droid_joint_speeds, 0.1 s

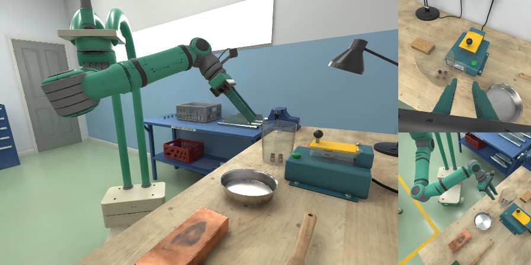R joints -3 81 -75 117 -124 82 52, 432 561 186, 29 57 -76, 89 -45 0, 37. Camera 1049 305 302, -96 13 -24, 14 99 -3

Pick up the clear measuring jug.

[-0.10, -0.06, -0.10, -0.16, -0.15, -0.06, 0.04, 0.71]
